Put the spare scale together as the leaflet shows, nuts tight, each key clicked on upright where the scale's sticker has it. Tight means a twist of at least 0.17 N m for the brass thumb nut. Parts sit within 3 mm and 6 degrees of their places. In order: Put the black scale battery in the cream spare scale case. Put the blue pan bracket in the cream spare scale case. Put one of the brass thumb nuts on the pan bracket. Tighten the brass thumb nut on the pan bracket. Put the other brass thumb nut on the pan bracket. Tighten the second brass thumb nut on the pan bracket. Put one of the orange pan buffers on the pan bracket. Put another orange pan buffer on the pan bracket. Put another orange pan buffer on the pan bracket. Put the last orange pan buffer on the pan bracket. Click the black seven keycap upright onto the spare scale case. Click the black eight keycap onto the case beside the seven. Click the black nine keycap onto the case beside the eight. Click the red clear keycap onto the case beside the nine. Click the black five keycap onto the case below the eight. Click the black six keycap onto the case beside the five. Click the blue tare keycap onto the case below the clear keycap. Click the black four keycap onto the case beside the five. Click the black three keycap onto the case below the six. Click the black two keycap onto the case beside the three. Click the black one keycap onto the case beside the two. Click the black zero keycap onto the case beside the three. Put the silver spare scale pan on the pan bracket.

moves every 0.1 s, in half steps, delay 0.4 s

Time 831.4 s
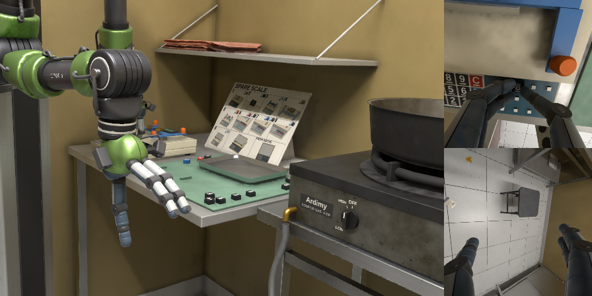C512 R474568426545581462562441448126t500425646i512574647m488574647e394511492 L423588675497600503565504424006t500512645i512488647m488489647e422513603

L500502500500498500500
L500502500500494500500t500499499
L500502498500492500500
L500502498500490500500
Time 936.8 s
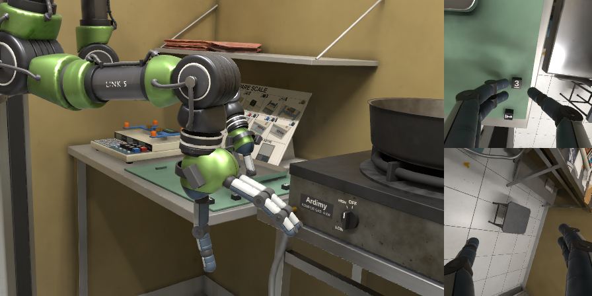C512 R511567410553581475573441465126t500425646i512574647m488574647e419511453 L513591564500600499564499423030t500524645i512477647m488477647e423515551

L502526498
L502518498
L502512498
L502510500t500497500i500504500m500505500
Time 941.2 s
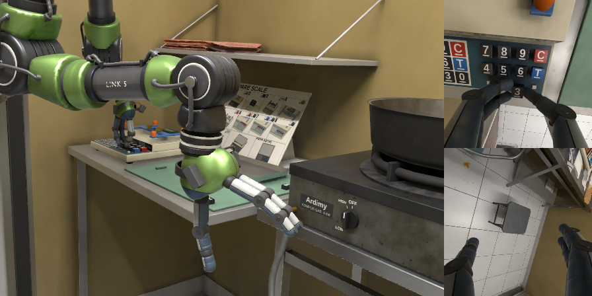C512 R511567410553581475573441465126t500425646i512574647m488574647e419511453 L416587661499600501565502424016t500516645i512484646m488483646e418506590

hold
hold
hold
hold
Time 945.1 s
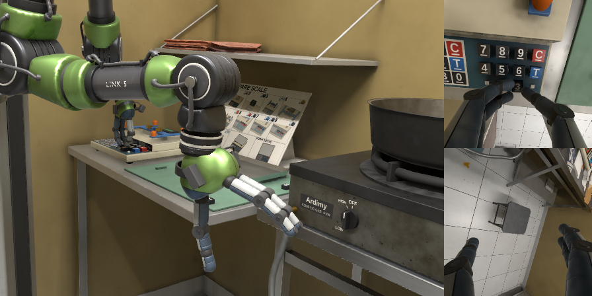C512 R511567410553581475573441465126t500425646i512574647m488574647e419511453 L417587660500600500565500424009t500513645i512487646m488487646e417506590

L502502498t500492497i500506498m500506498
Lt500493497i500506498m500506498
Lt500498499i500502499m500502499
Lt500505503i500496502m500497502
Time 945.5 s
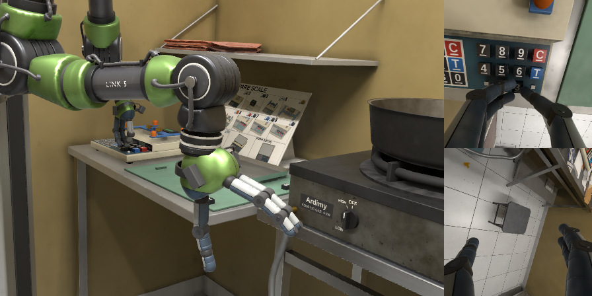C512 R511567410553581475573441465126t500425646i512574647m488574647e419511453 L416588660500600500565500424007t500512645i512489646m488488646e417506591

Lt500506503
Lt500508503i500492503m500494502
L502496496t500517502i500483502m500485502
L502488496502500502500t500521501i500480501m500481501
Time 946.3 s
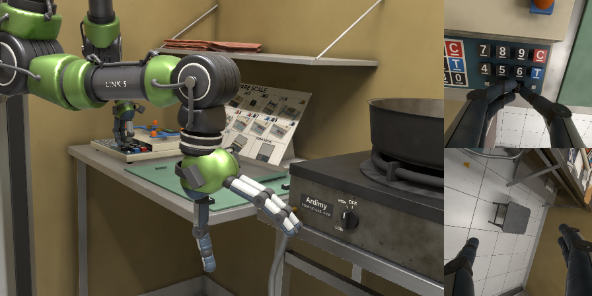C512 R511567410553581475573441465126t500425646i512574647m488574647e419511453 L416588660500600500565500424018t500518646i512483647m488484647e417506590

hold
Lt500499500
hold
hold
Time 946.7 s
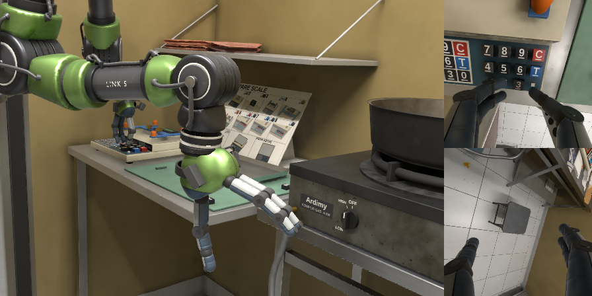C512 R511567410553581475573441465126t500425646i512574647m488574647e419511453 L416585660498600502565502424035t500526645i512474647m488475647e418507588

L502502498496500498500t500494500i500506500m500506500
L502504498495500495500t500487500i500513500m500512500
L502510498t500493500i500506500m500506500
L502514498496500498500t500495499i500504499m500504499
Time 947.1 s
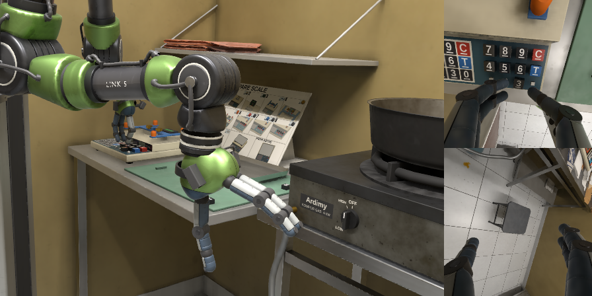C512 R511567410553581475573441465126t500425646i512574647m488574647e419511453 L416584660498600503565504424031t500525646i512476647m488477647e418507587

L502518498t500496500i500504500m500504500
L502516498t500497499i500503499m500502499
L502512496t500495498i500505499m500504499
L502508496t500499500i500501500m500501500
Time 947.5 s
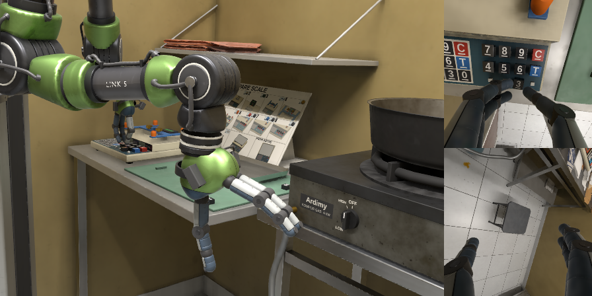C512 R511567410553581475573441465126t500425646i512574647m488574647e419511453 L416585661499600501565501424014t500515646i512485647m488485647e418507589

Lt500497499i500502499m500502499
Lt500501501i500501501m500501501
L502500498t500499500i500501500m500501500
Lt500501501m500501501
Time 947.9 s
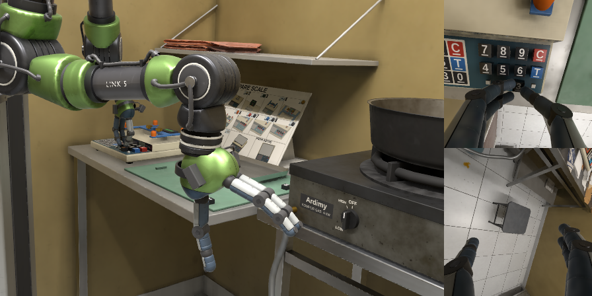C512 R511567410553581475573441465126t500425646i512574647m488574647e419511453 L416587661500600499565500424007t500512645i512488646m488487646e417506591

hold
hold
Lt500501500
hold
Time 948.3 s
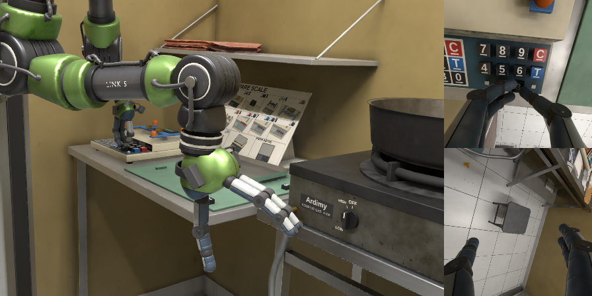C512 R511567410553581475573441465126t500425646i512574647m488574647e419511453 L416588660500600500565500424004t500510645i512490646m488489646e417506591

L502502498500494500500
L502502498500488500500
L502502498500484500500
L502502496500482500500i500499501
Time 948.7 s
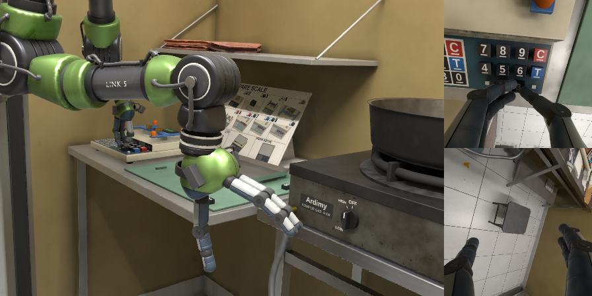C512 R511567410553581475573441465126t500425646i512574647m488574647e419511453 L416588661500600500565500424005t500511645i512490646m488490647e417506591

L502502496500486500500
L504502497500490500500
hold
hold
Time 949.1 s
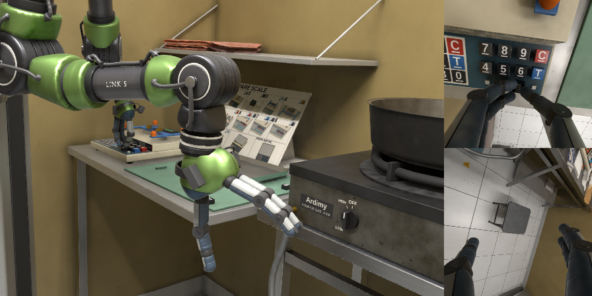C512 R511567410553581475573441465126t500425646i512574647m488574647e419511453 L416588661500600499568500427005t500512645i512490646m488490647e417506590

hold
L502502496
hold
hold
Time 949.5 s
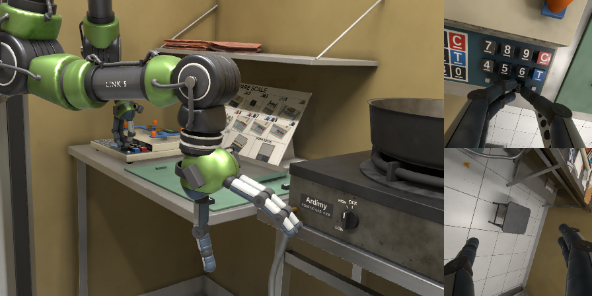C512 R511567410553581475573441465126t500425646i512574647m488574647e419511453 L416588661500600499573500432005t500512645i512490647m488490647e417506590

L502504496
L500506496
L500510496i500498500
L502512496i500498501
L502514496i500498501m500499500
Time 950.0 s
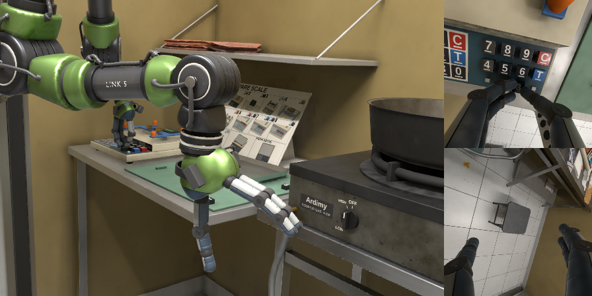C512 R511567410553581475573441465126t500425646i512574647m488574647e419511453 L416588661500600500573500432005t500512645i512490647m488490647e417506590

L504516497
L504516497t500499500
Li500497502
Li500498501
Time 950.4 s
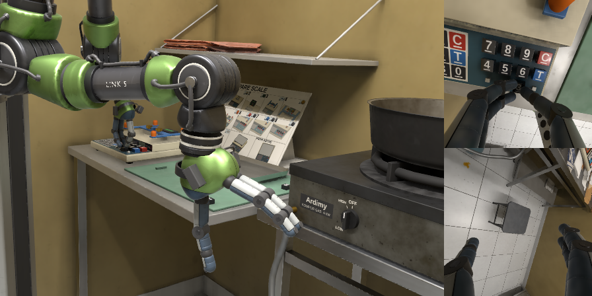C512 R511567409553581475573441465126t500425646i512574647m488574647e419511453 L416588661500600500573500432005t500512645i512490646m488490646e417506590

Lt500496499i500501500m500501500
Lt500493497i500504499m500503499
Lt500492497i500505499m500505499
L504514497m500504499
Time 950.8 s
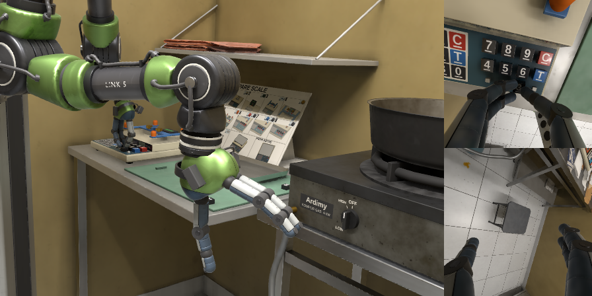C512 R511567409553581475573441465126t500425646i512574647m488574647e419511453 L416588661500600500573500432005t500512645i512491646m488491646e417506590

L504506497t500495498i500502500m500501500
L504496497t500501499i500496501m500494501
L508484497502504502500t500512501i500486502m500484502
L514472500505512505500t500514501i500485502m500483502
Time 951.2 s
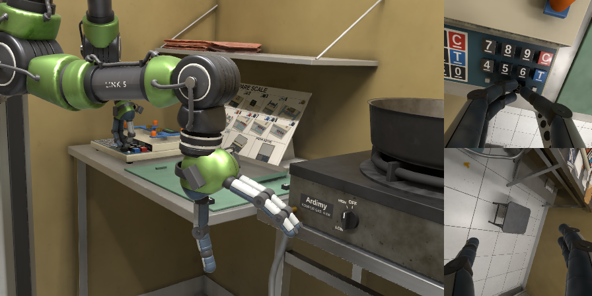C512 R511567409553581475573441465126t500425646i512574647m488574647e419511453 L416589661500600500573500432002t500511645i512492645m488493645e417506590

L526468501513530510500t500511501i500487501
L538474501521550513500t500504500i500495500m500495500
L550484500527574513500m500499500
L559492497529592514500
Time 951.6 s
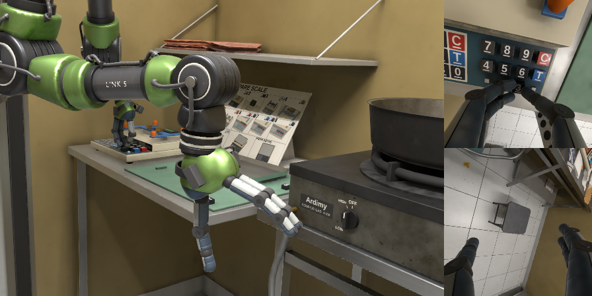C512 R511567410553581475573441465126t500425646i512574647m488574647e419511453 L417588661500600500573500431015t500517645i512485646m488485646e417506590

L561496496527604509500
L561500494521610507500
L561498494514612504500
L563498494506614503500
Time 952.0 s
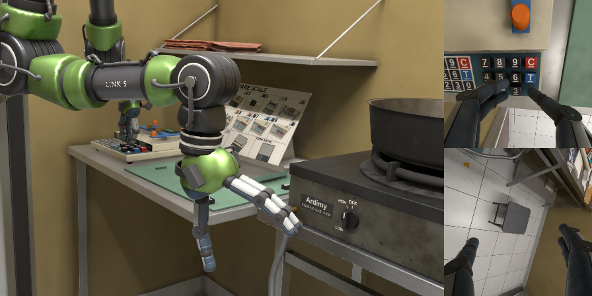C512 R511567409553581475573441465126t500425646i512574647m488574647e419511453 L423584662495599514546514412030t500524645i512477646m488477646e422509583

L565496496500614504500
L567496498493614505500
L568496502491614507500
L570496507489614511500
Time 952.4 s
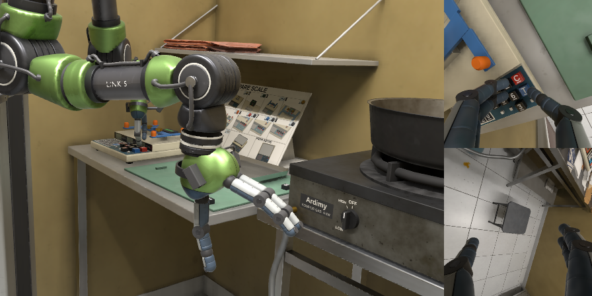C512 R511567410553581475573441465126t500425646i512574647m488574647e419511453 L432583661504597524489524404030t500524645i512477646m488477646e425511579

L569496509490614513500
L569496511490614515500
L569496513492614517500
L570496517496614518500
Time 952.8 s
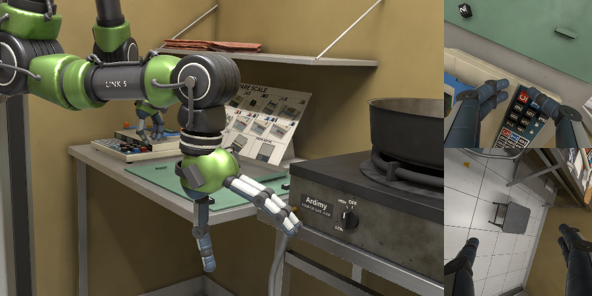C512 R511567410553581475573441465126t500425646i512574647m488574647e419511453 L442583662513598515435520427030t500524645i512477646m488477646e429509582

L570498517498616516500
L572498519500616516500
L572500519504614515500
L572500517506614513500
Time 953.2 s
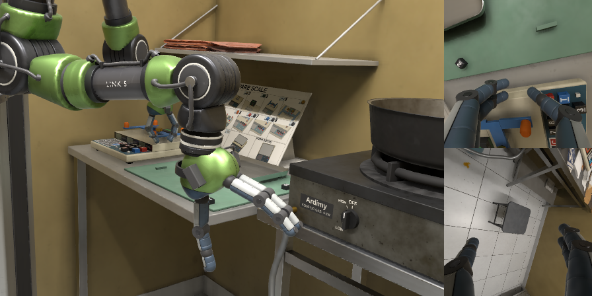C512 R511567410553581475573441465126t500425646i512574647m488574647e419511453 L451582663511599504405512470030t500524645i512477646m488477646e434508585

L572502517507614511500
L572502517509614509500
L572504517509614507500
L572504517511616505500
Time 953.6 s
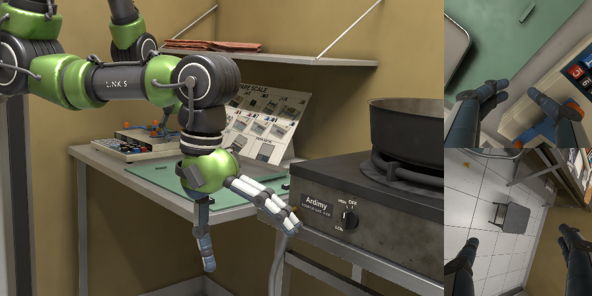C512 R511567410553581475573441465126t500425646i512574647m488574647e419511453 L463582667503600499407503537030t500524645i512477646m488477646e440507585

L572506519512616503500
L570510517512614501500
L566518516510606501500
L561526516510598499500
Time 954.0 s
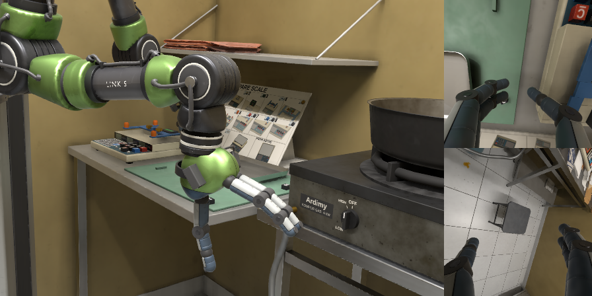C512 R511567410553581475573441465126t500425646i512574647m488574647e419511453 L472582670499600502439498579030t500524645i512477646m488477646e442507582

L549530512508578499500
L537530509506558497500
L524526505504538497500
L516524502502524496500
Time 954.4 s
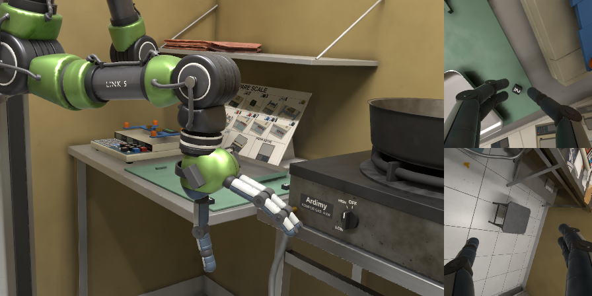C512 R511567410553581475573441465126t500425646i512574647m488574647e419511453 L483584673499600507495493600030t500524645i512477646m488477646e441508580

L508518499500514498500
L504516499
L502512498
hold
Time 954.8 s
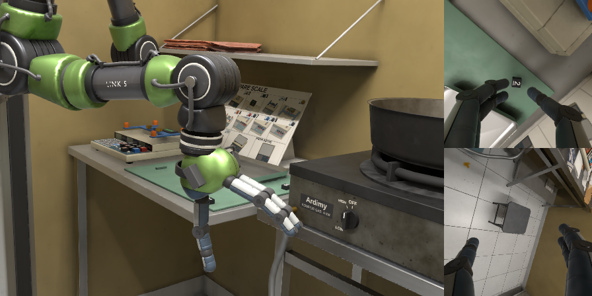C512 R511567410553581475573441465126t500425646i512574647m488574647e419511453 L488589675503599510528490595030t500524645i512477646m488477646e441508581

L502506498
hold
hold
hold
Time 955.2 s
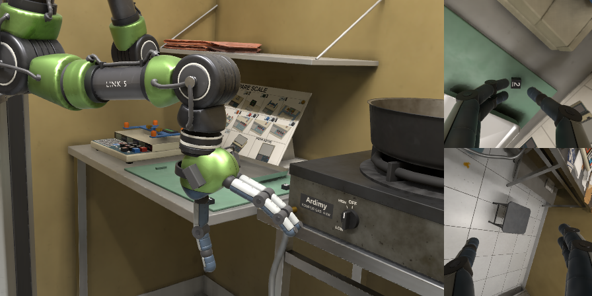C512 R511567410553581475573441465126t500425646i512574647m488574647e419511453 L489591675504599509531490595030t500524645i512477646m488477646e441508582

hold
L503516494502502500500
L505528495
L503536494
L504530497
L502524496500502500500
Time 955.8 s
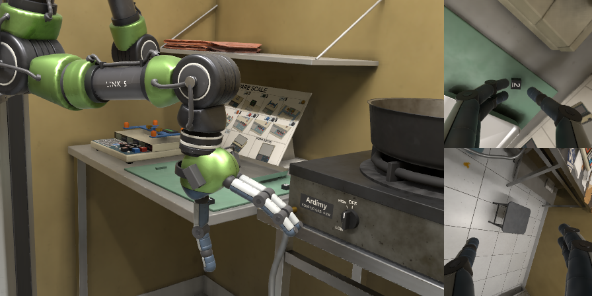C512 R511567410553581475573441465126t500425646i512574647m488574647e419511453 L489591675504599509531490595030t500524645i512477646m488477646e441508582

L504516497
hold
L504506497t500496500i500504500m500504500
Lt500495500i500510500m500510500
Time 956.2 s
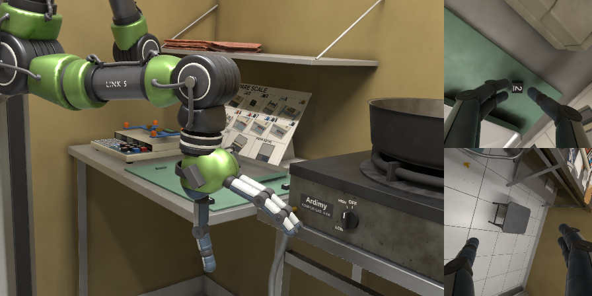C512 R511567410553581475573441465126t500425646i512574647m488574647e419511453 L489595675504599510532489594030t500524645i512477646m488477646e442507583

Lt500495500i500505500m500505500
L502502498t500495500i500505500m500505500
Lt500495500i500504500m500503500
Lt500498499i500502499m500502499
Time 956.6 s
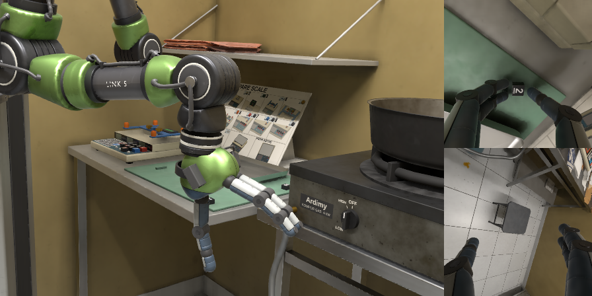C512 R511567410553581475573441465126t500425646i512574647m488574647e419511453 L489597674504599510532489594026t500522645i512479646m488479647e443506584

Lt500496498i500505498m500505498
Lt500492496i500507497m500507497
L502498498t500492497i500506498
L500476498500496500500i500506498
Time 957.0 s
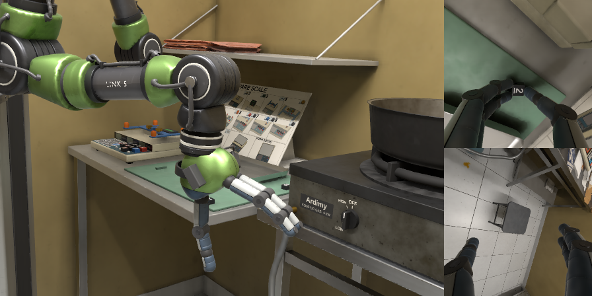C512 R511567410553581475573441465126t500425646i512574647m488574647e419511453 L489597674504599510532489594017t500518646i512484647m488484647e443506584

L498452498500490500500
L490438497498472500500t500496499i500504499m500504499
L482434498498452500500
L472442499496426500500t500495499i500505499m500505499
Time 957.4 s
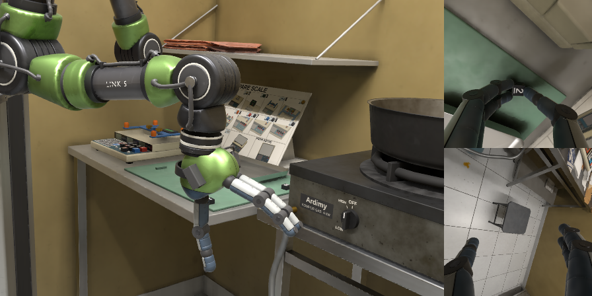C512 R511567410553581475573441465126t500425646i512574647m488574647e419511453 L489598675504599510532489594015t500517645i512485646m488485646e443506584

L463450503496406500500t500494498i500505498
L459462507496394500500t500493497i500506498m500506498
L459470509496388498500t500492497
L457478507496386498500m500507498
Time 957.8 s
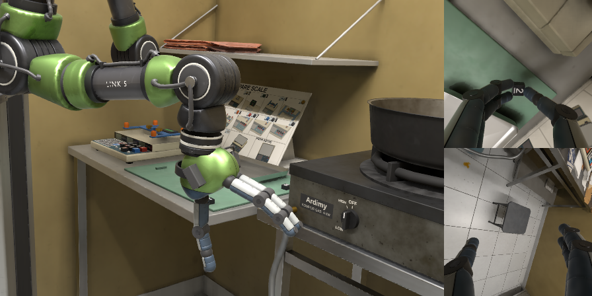C512 R511567410553581475573441465126t500425646i512574647m488574647e419511453 L487588674503600510517490598016t500518645i512485646m488485646e441508580

L455482504496384498500i500506498
L455488504496384498500
L455488506497384496500
L455490508497384496500
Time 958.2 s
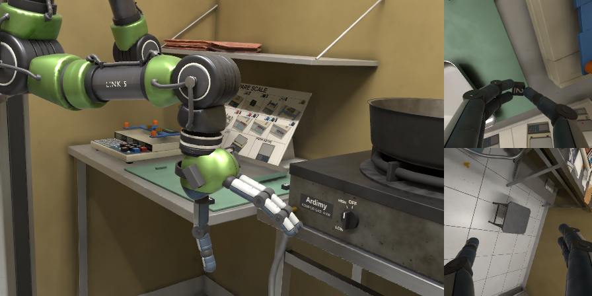C512 R511567410553581475573441465126t500425646i512574647m488574647e419511453 L481583675500600508471493595015t500517645i512485646m488485646e443507582

L452490510499386496500
L453490508499386496500
L453488508500386496500
L453488508500386496500
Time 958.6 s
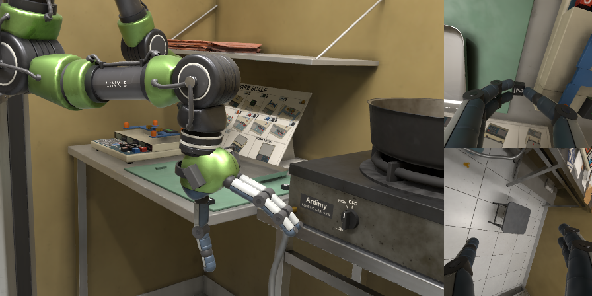C512 R511567410553581475573441465126t500425646i512574647m488574647e419511453 L474581676499600505421496561015t500517645i512485646m488485647e447503590

L455488508500386496500
L455486508500386496500
L455486508500386498500
L455486508500386498500
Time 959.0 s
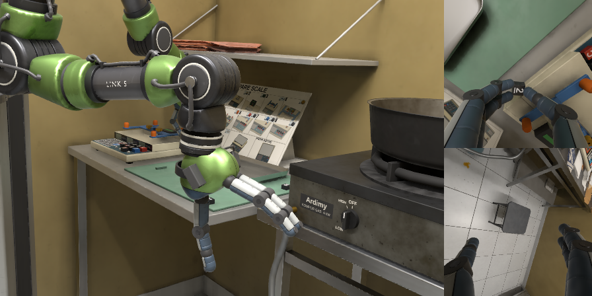C512 R511567410553581475573441465126t500425646i512574647m488574647e419511453 L466579677500600505400500497015t500517645i512485646m488485647e448496602

L455484508500386500500
L455484506500384500500
L453482504498384502500
L453482502496384501500
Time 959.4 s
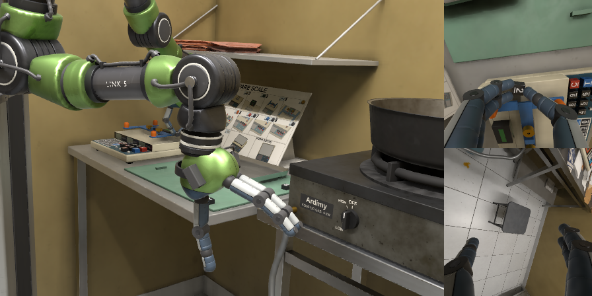C512 R511567410553581475573441465126t500425646i512574647m488574647e419511453 L459577679499600505420502441015t500517645i512485646m488485647e445489612

L451482502494386501500
L450484500494386499500
L448484498494386497500
L445484491495386495500
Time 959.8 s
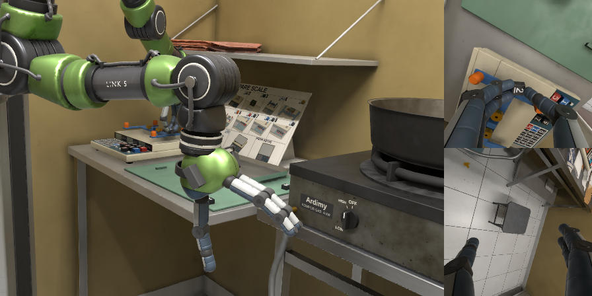C512 R511567410553581475573441465126t500425646i512574647m488574647e419511453 L453576681497600504461503408015t500517645i512485646m488485647e441485617

L444486483495386495500
L440490476495386493500
L439496470495386493500
L438502466497386494500
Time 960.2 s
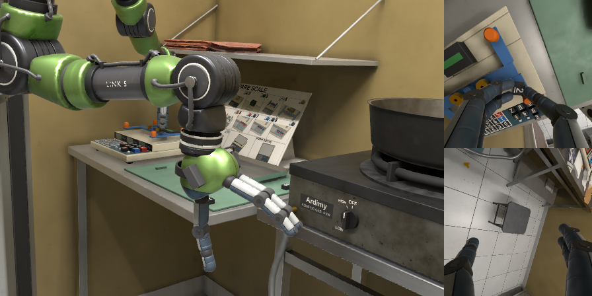C512 R511567410553581475573441465126t500425646i512574647m488574647e419511453 L445574683495600499521500402015t500517645i512486646m488485647e433485619

L438504464499386494500
L436510462501386494500
L436514460503386494500t500497499i500503499m500503499
L504498499500504500500t500504503i500496502m500496502
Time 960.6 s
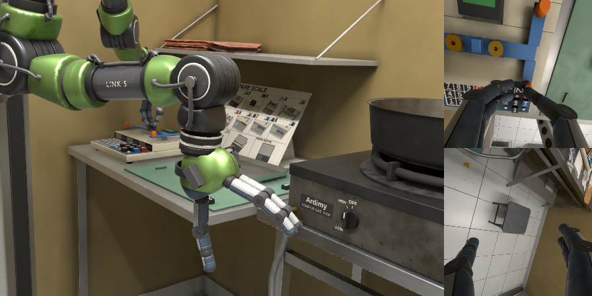C512 R511567410553581475573441465126t500425646i512574647m488574647e419511453 L435572680501600495578496438015t500517645i512486646m488486647e421497606

L527494509t500504502i500497501m500498501
Lt500500501i500500501m500501500
Lt500495498i500505499m500504499
hold
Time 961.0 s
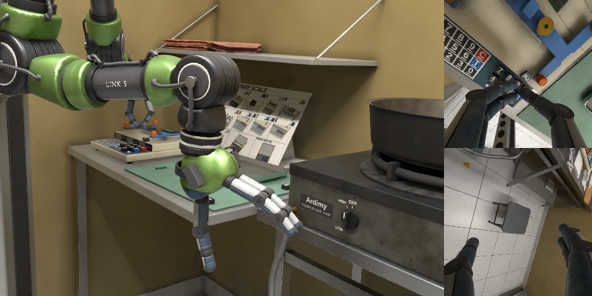C512 R511567410553581475573441465126t500425646i512574647m488574647e419511453 L426573676506600497599493487002t500510642i512491644m488492645e417505593

Lt500505502i500495501m500494501
L503496494501514504500t500515503i500485502m500485502
L507496493505530509500
L511498495508556513500
